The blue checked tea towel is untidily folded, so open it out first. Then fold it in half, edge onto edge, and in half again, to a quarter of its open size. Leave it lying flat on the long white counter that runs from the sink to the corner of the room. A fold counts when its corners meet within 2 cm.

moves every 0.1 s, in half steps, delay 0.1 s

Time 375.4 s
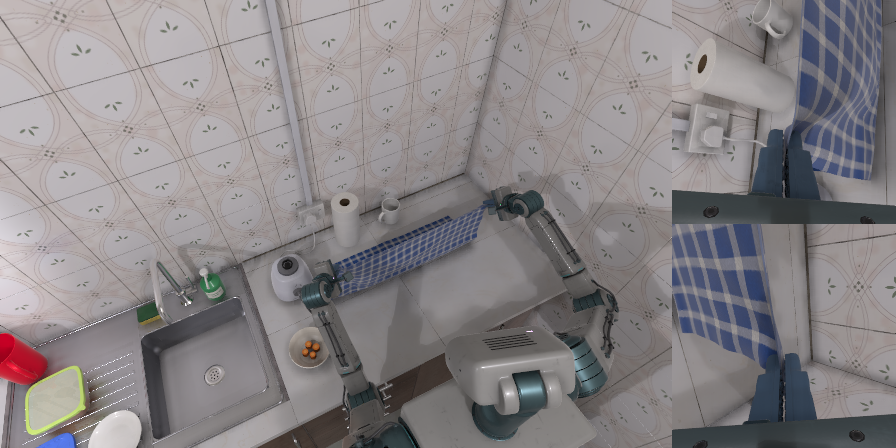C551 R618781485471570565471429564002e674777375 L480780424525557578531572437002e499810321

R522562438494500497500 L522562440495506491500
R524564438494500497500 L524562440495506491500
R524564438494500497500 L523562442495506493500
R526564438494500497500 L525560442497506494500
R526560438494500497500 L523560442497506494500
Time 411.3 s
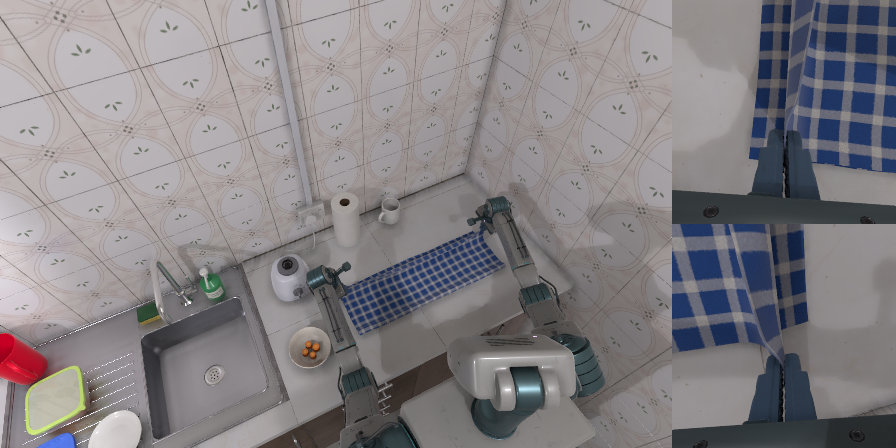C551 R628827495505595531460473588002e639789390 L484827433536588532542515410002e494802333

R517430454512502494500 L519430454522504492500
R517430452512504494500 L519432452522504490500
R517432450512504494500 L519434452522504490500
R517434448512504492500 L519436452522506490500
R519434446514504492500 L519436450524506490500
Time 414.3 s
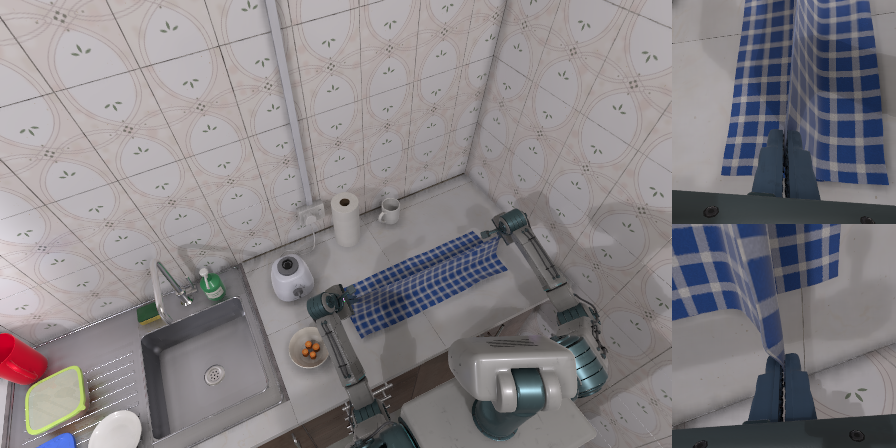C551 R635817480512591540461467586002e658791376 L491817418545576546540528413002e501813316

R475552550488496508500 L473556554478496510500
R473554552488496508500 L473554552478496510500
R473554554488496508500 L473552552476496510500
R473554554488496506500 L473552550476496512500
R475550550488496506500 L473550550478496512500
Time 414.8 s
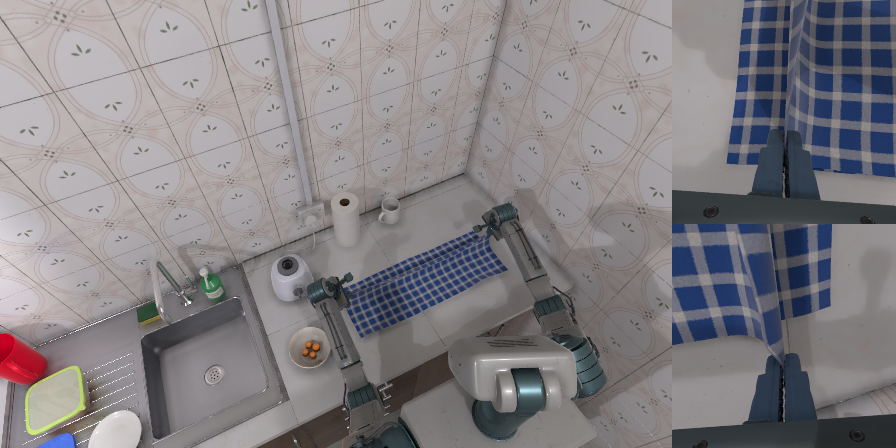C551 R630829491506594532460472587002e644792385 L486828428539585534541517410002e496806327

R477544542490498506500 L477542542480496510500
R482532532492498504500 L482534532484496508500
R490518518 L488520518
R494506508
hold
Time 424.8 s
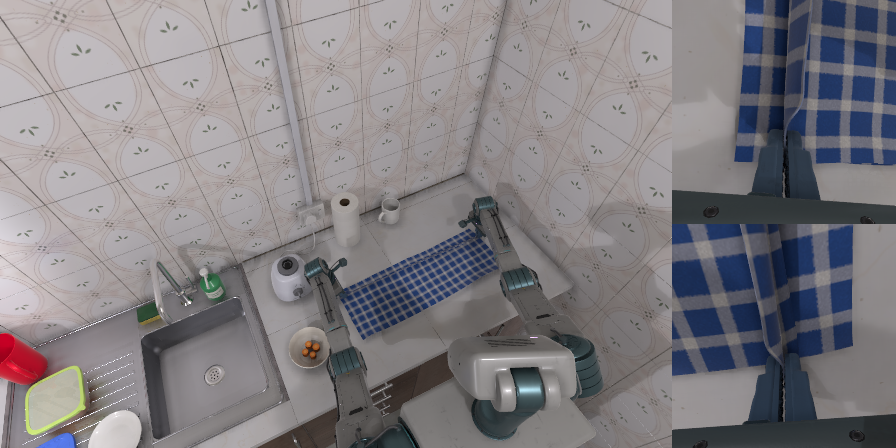C551 R626843498512599510458496591002e623780402 L482842434541591502542484411002e486789345

R498496500 L500498498
R496496504
R492498508
R490498510 L498498498
R488498512502500500500
R488498512 L498500498
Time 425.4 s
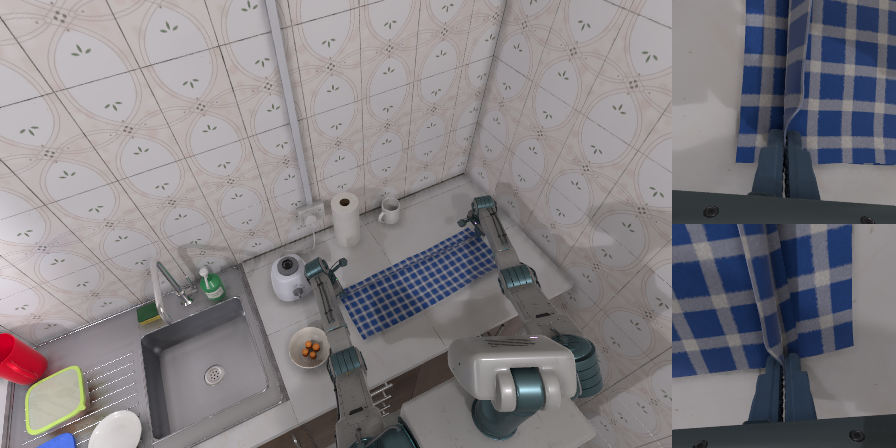C551 R625843500512599510458496591002e620777404 L482842434541591502542484411002e486789346

R488496514 L498500496
R488496512502500500500
R490496512
R492496508
R494496504502500500500 L498498498
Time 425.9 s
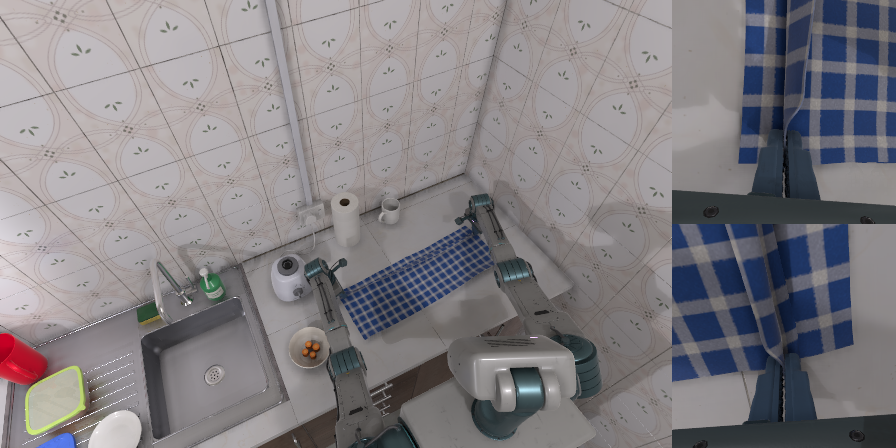C551 R623843503512599511458495591002e617772408 L482842434541591502542484411002e486789346

hold
hold
hold
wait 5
R500490494502500500500 L500496496
R500484494
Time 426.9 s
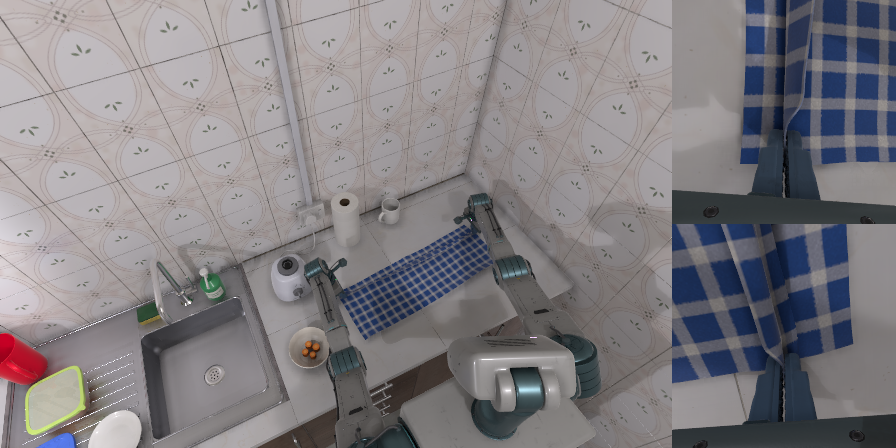C551 R623843504512599512458494591002e617772408 L482843434541591502542484411002e486789346

R500476496506500502500 L500494496
R498468498508500504500
R496468498510500504500
R496474498510500504500 L500494496
R492484506514500504500
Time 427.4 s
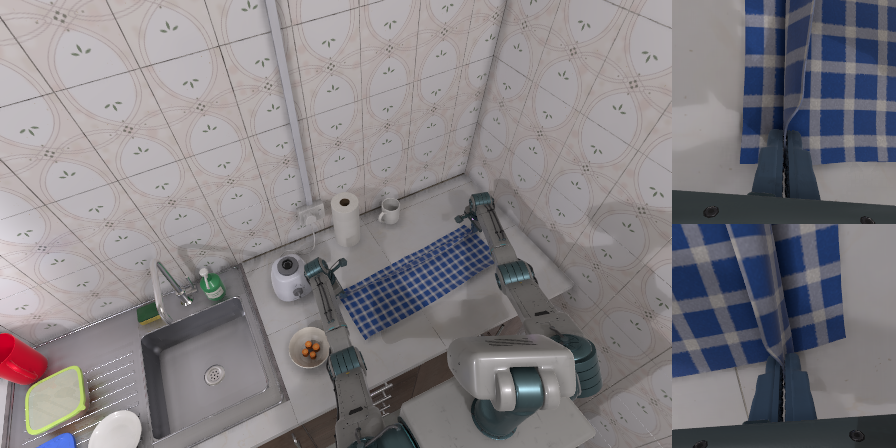C551 R622839504510598517458489590002e620777404 L482842434541591502542484411002e486789346

R490492514516500504500 L498496498
R486498520518500506500
R484500520518500506500 L496498498
R486506518514500504500 L496498498
R488510512510500502500
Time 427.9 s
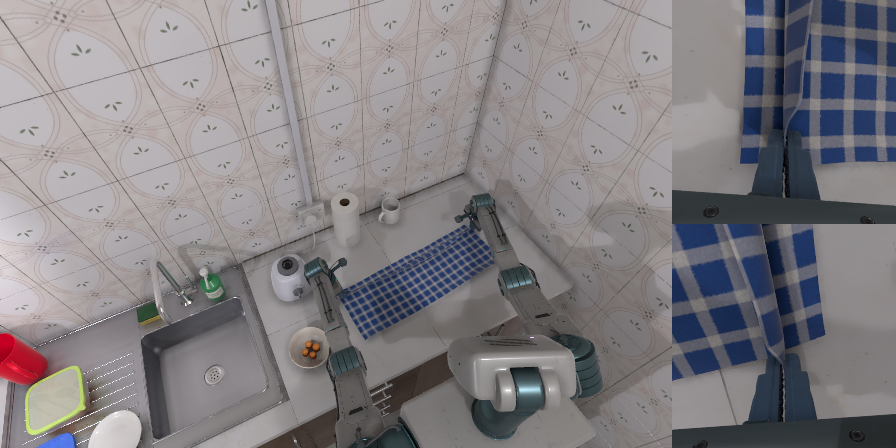C551 R620839507507596527459478589002e621780402 L482842434541591502542484411002e486789346

R492514508506500502500
R494512504 L496498498
hold
R496502498
hold
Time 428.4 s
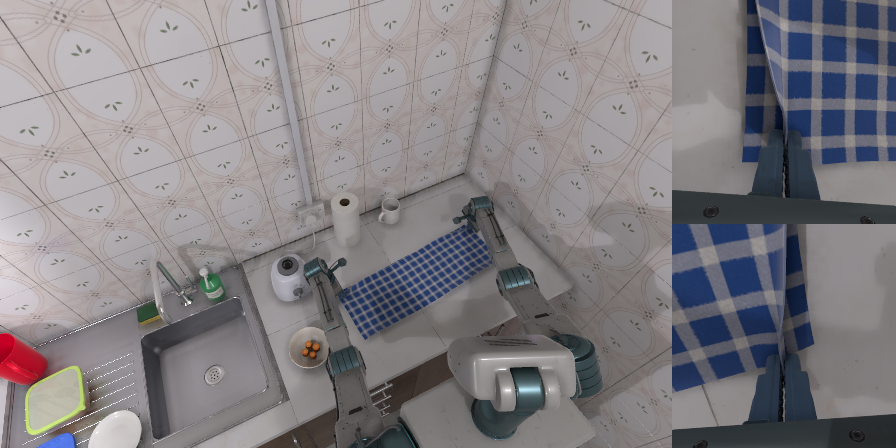C551 R619841509506595529459476588002e620779403 L481842434541591502542484411002e485789346

hold
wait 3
R500496496500500500538 L500498496500500500538
hold
hold
L500496496
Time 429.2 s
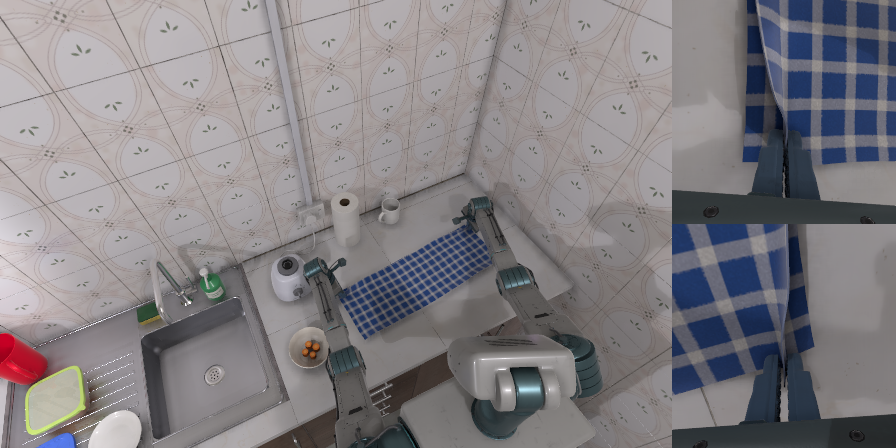C551 R619842509506595529459476588038e620779403 L481842434541591502542484411030e485789346

hold
hold
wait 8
R498478500502500500505 L496484500500500500505
R496462502502502500504 L492468502500500500504
R494446506 L488446502502500498500
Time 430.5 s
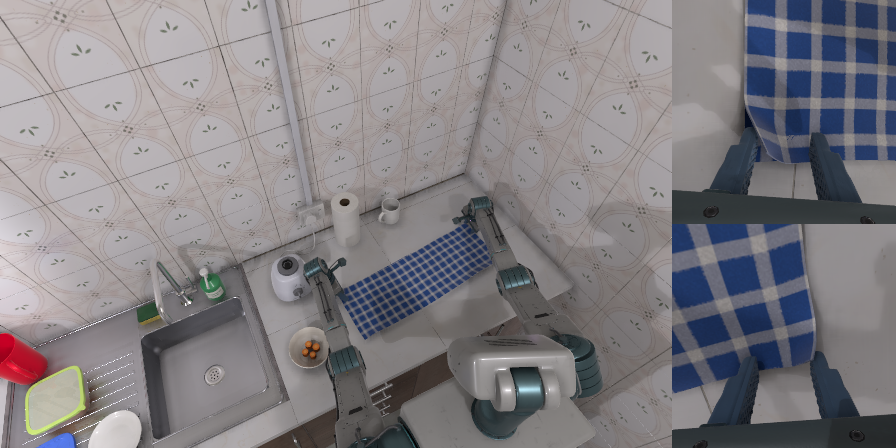C551 R619840509506595530459475588040e620779403 L481841434541591502542483411045e485788346

R494440504500506502505 L484434500504500496500
R496444502500516508500 L484430494508498490500
R496454496498528514500 L484434490512496486500
R498464492498538520500 L486440484514494482500
R498470492498542522503 L488446480516492480500
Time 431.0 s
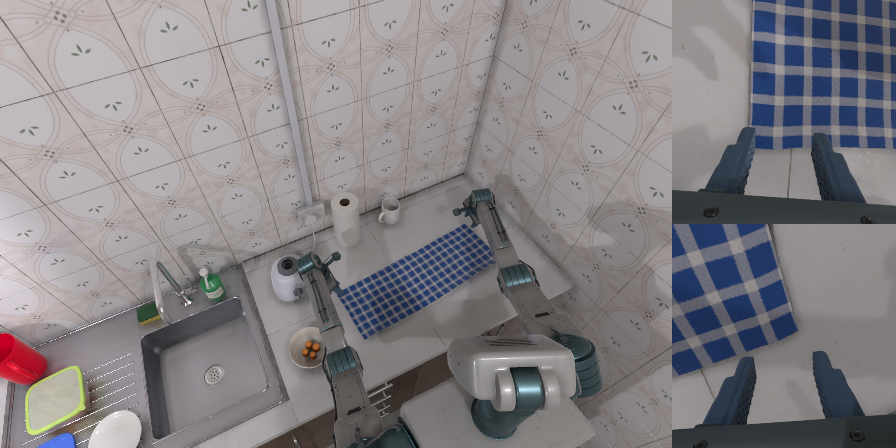C551 R618831510504596529472474592045e621777404 L478829434546589508542486411044e482790344

R498476490498542522500 L488450476516492478500
R498480490498542522500 L490452474518492478500
R498482488498542522500 L490454472518494478500
R498486488498544522500 L490454470518494478500
R500488488500544522500 L492456468518492478500
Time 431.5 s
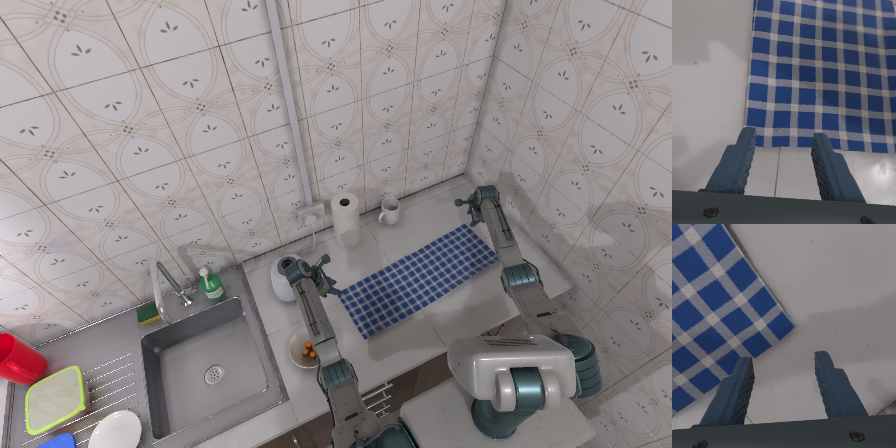C551 R617828509498596527503473596047e624777404 L476820430557580520545490411044e478796337

R500488490500542522503 L491458466518492478500
R500490490500542522500 L494460468518492478500
R498492492498542522504 L494460468516494478500
R496494492498542522500 L494460470516494478500
R498496494498542522500 L492460470518494478503
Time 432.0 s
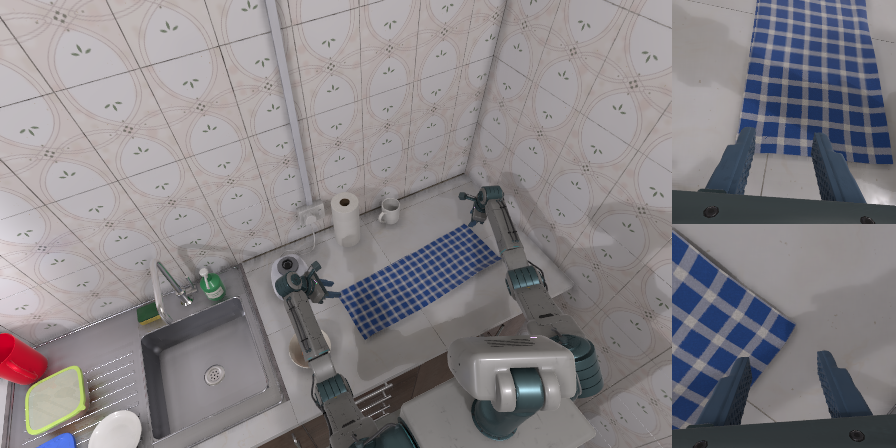C551 R617827508491596528534476591051e627778402 L475812424566568531549493413044e474802328

R498496494498542522500 L492462470518492480500
R498496494498542522500 L494464470518492480500
R498494494500542522500 L496462470518492478500
R498494494500542522503 L498464470518492478494
R498498494500544522500 L498464468518492478500
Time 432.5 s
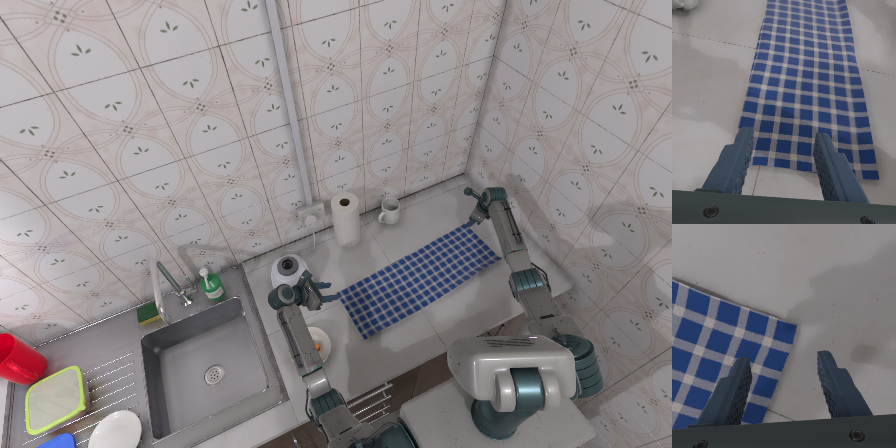C551 R617826507486594530561484578051e630780400 L474805419572554543552497415047e470807318

R496498494498544522504 L500464468518494478493
R496500494498542522500 L499464466518494478500
R496500496498542522500 L500466468518494478500
R498502496498536518500 L498472470516494482500
R498500496500528514500 L500476476512494486500
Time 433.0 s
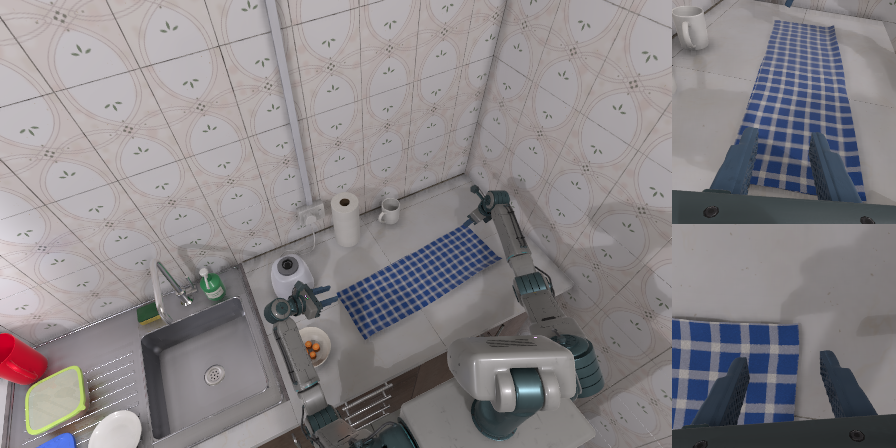C551 R616827507481592534582495557055e633782398 L474799413577538551556499417040e467811308

R498498496500518510500 L498486484508496490500
hold
L500496496
hold
hold
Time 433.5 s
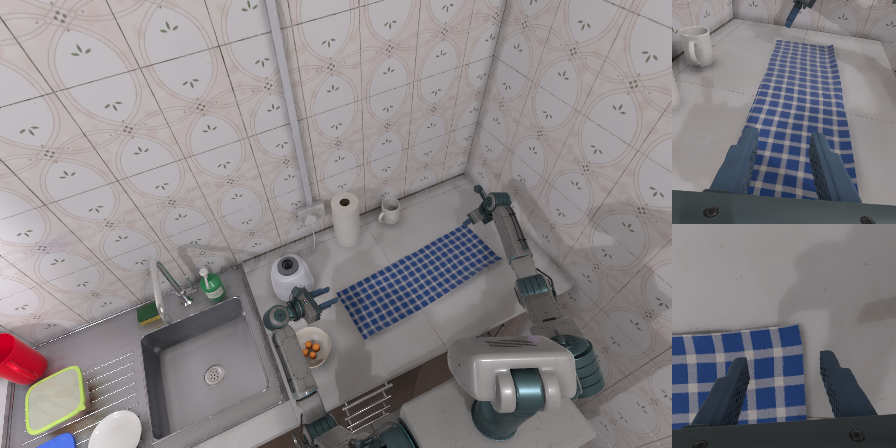C551 R616827507480591535586499551055e634783397 L474798412577533554557499418040e466812305

hold
R490492492500496500500 L498498496494498498500
R478488486500492500503 L498498494486492494500
R460484481502486500500 L498500494476486490500
R446482473502482500500 L500502492466482487500
R436482469502478500500 L500502490462478483500
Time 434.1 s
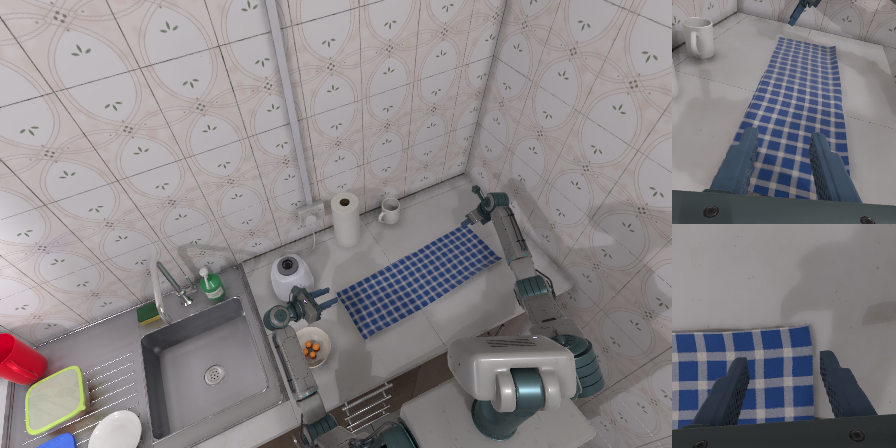C551 R610826504478591534582499557058e633785396 L474798411575536555563486423040e466812304

R429482467502476502494 L502502490458478483503
R427484465500474502500 L502504490458476483500
R425482465500474502493 L504504490458476483500
R425482465502476502504 L504506488458476483500
R423482463502476502500 L506506488458476481496
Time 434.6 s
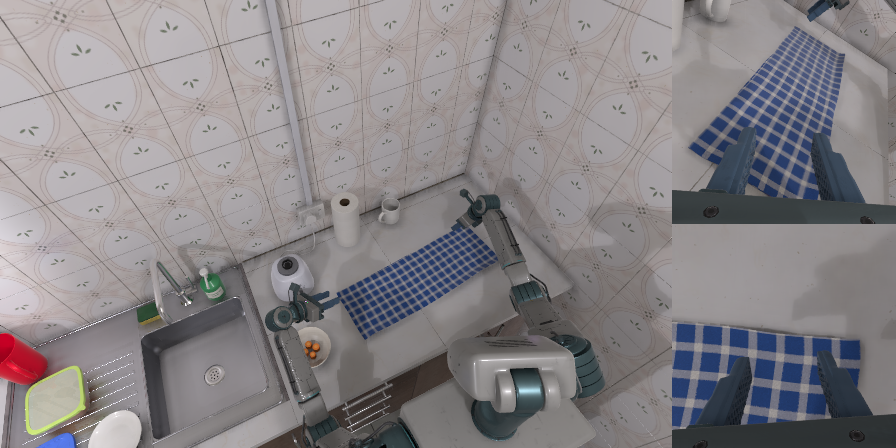C551 R596823498471591531572499569051e629789394 L475800410571543555570458442043e468813304

R423486463502476502500 L506506486456476481500
R423486463500474500500 L506506486456476481495
R423488461500474500500 L506508486456476483505
R421488461500474502497 L506508488458476483500
R421488461502476502507 L506510488458476483500
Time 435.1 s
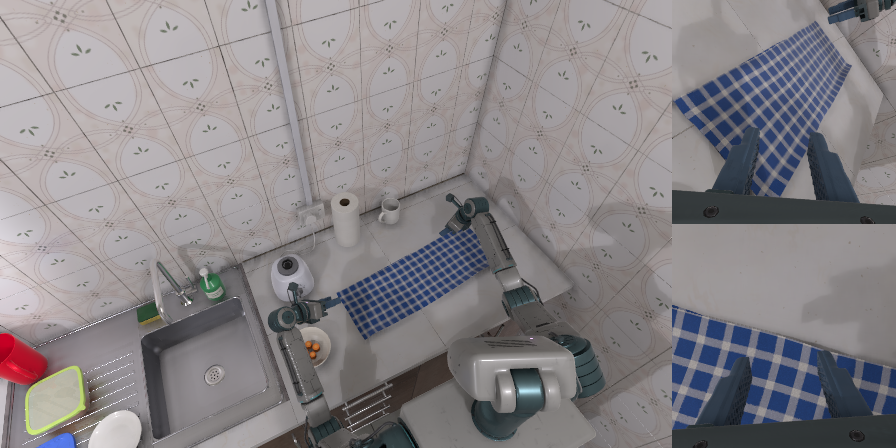C551 R582821491466590526559499580052e623792391 L476802407569550553570436469038e470814303

R419490463502476502500 L508508486458476483500
R417490461502474502500 L508508486458474483500
R415494457500470502500 L510508486460474483500
R413494455500468502500 L510510486460472483500
R411496455500468502497 L512512484460472485500
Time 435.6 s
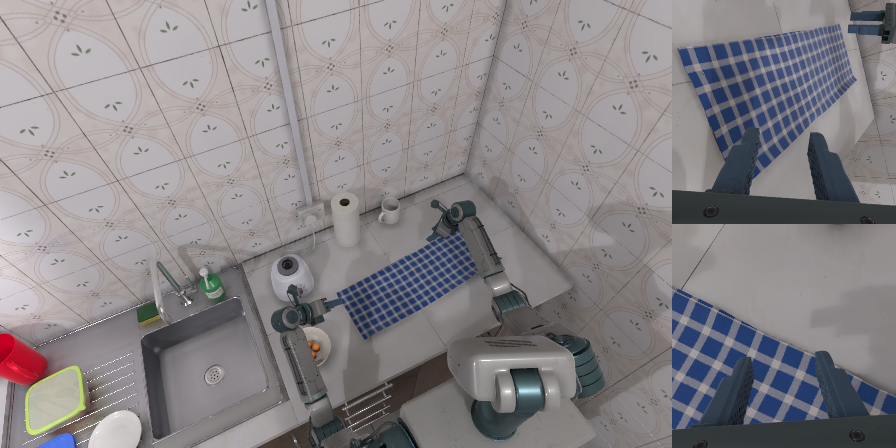C551 R568820484461590521545499589049e615795389 L478804405566555551565424498038e472814303

R407496453500468502507 L514514484460470485500
R405496451500468502500 L518516482460470485500
R403498449500466502500 L520516482460470485500
R401498449500466502500 L522516482460470485503
R401498449502466502500 L522518482460470485500
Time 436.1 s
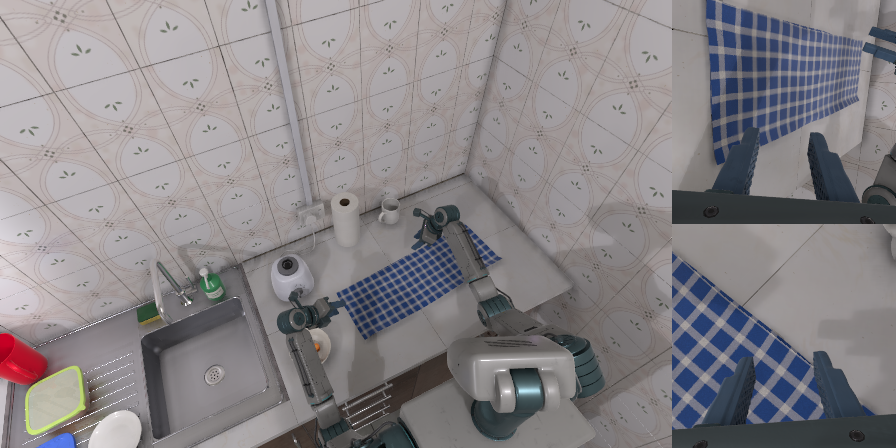C551 R550820475457589512525499597046e603797387 L481807402563562548554422531038e477816303

R401498449502466502497 L522518482462470485500
R403498447500468502507 L522520482460470485500
R405498447500468502500 L522522482460470485496
R407498445500468502500 L524522484460470483500
R409496445500466502505 L522522484460470485495
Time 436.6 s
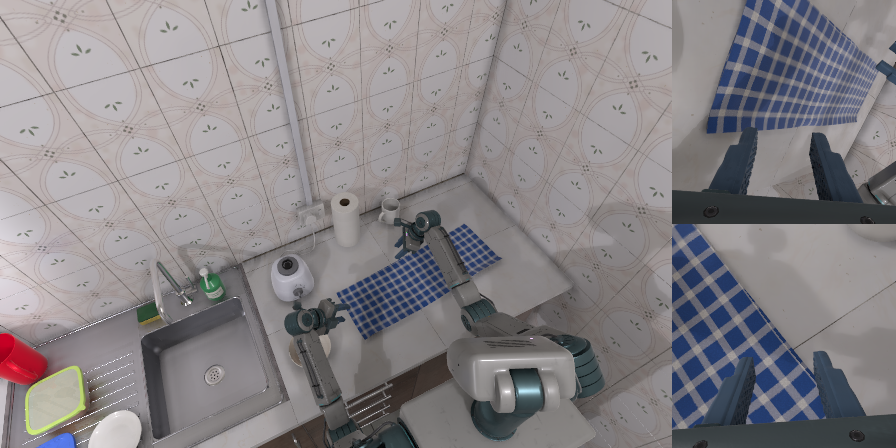C551 R531821465454589502503499600043e590798384 L485811399561567543536429560039e484817302

R411496447500466502500 L522520486460470485500
R413494447500468502500 L522522486460470485500
R417498451502472500500 L522524486462468485500
R419500451502476498506 L522526486464466487500
R419504453502478498500 L524524486464464487500
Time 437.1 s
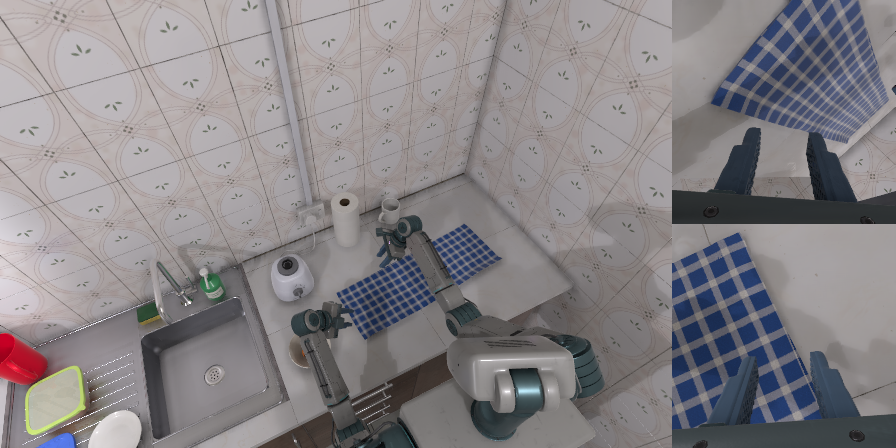C551 R513821454454589493481499598039e577797381 L490817396559571537512447584036e490818302

R419506453500480498500 L524524488466464489500
R421512453500480498500 L524524490466464489500
R423514453500480498500 L522526490466464489500
R425520451502480496500 L522530490464464487500
R427522451502482496503 L524530490464464487500
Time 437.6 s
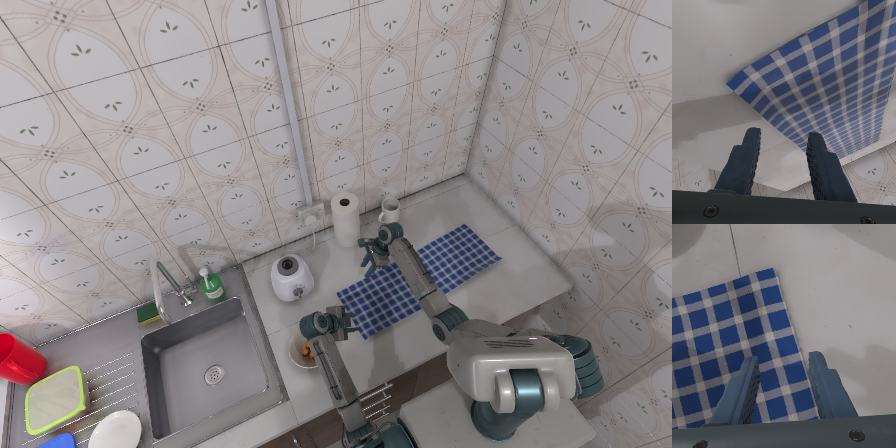C551 R498824445458590487468499595039e565794376 L494822395557575534486468594036e497819301

R429524449502482496500 L524532490464464489500
R431524451502482498500 L524532490464464489500
R431524451502480498500 L526532490466462489500
R433524453502482498497 L526532492466464489500
R443522461500484498500 L522528492470468490500
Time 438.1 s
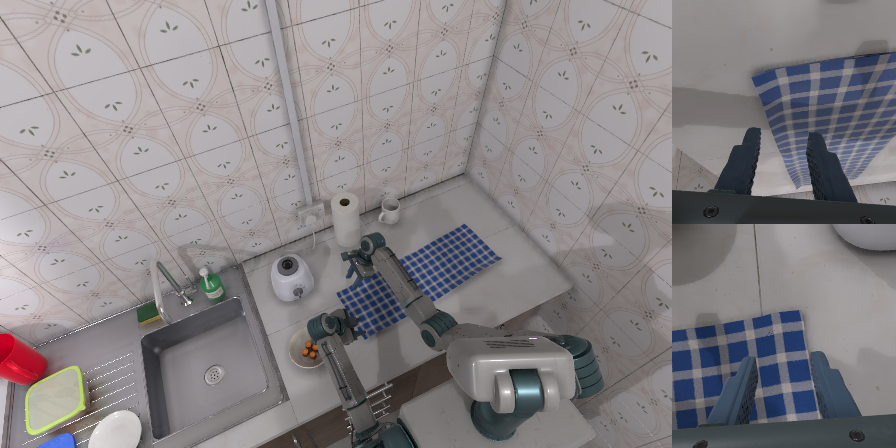C551 R485829436461591483457499590042e556792371 L499829393556577530461492592036e504819300

R456520469500488498500 L516522494476476492500
R474514480 L510514496484484494500
R486506488
hold
hold
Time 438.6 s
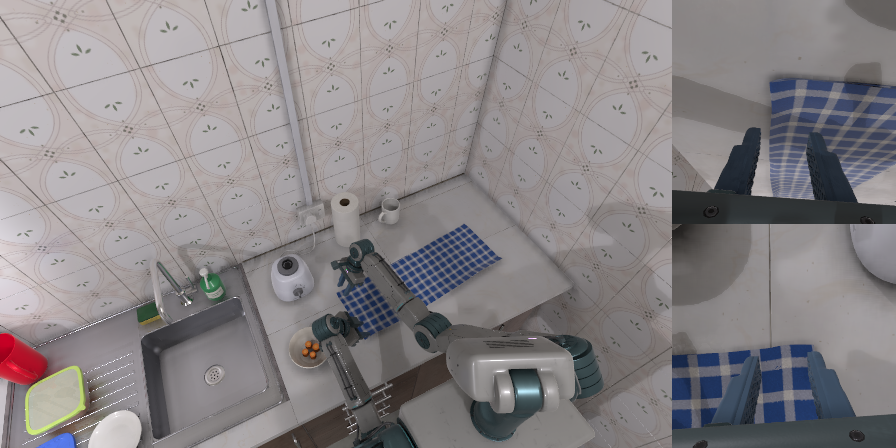C551 R480832433463591481453499588036e552790370 L501831393556578528453502588036e507819300

hold
L502498498
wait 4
R504498500 L504498500
R506498502
hold
hold
hold
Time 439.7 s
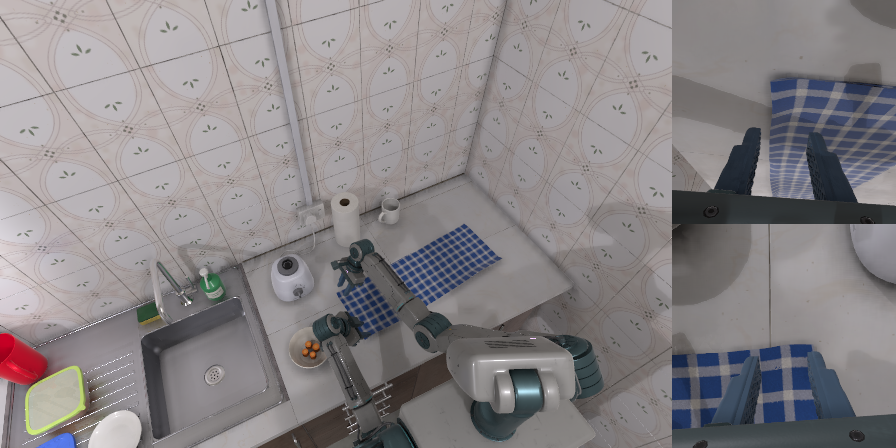C551 R481832433463591481453499588036e553790370 L501831393556578528453502588036e507819300

hold
R500504498 L502504498
R498512498500498500503 L504512498502500500503
R498524498 L508524498
R498532498 L510532500
R498538498 L512538500500500498500
